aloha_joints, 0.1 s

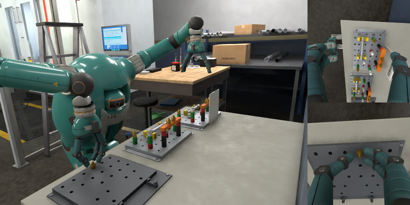R joints 127 107 -108 125 100 -77 -50, 389 -375 41, 0 0 -100, 0 100 0, 19, tips 0 -18 146, 12 17 146, -12 18 147. L joints 137 97 -86 109 -63 104 43, 417 333 226, 0 0 -100, 100 -1 0, 126, tips 0 75 145, 12 -74 147, -12 -74 147. Torso joints 406. Base. Camera 908 -757 390, -56 78 -27, 82 57 -4
[2.392, 1.693, -1.497, 1.906, -1.104, 1.818, 0.752, 1.00, 0.000, 0.075, 0.145, 0.012, -0.074, 0.147, -0.012, -0.074, 0.147, 2.224, 1.868, -1.884, 2.175, 1.745, -1.344, -0.870, 0.15, 0.000, -0.018, 0.146, 0.012, 0.017, 0.146, -0.012, 0.018, 0.147, 0.406, 0.000, 0.000, 0.000]

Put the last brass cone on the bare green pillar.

[2.392, 1.693, -1.497, 1.906, -1.104, 1.818, 0.752, 1.00, 0.000, 0.075, 0.145, 0.012, -0.074, 0.147, -0.012, -0.074, 0.147, 2.218, 1.867, -1.887, 2.176, 1.740, -1.337, -0.868, 0.15, 0.000, -0.019, 0.145, 0.012, 0.018, 0.146, -0.012, 0.018, 0.147, 0.406, 0.000, 0.000, 0.000]
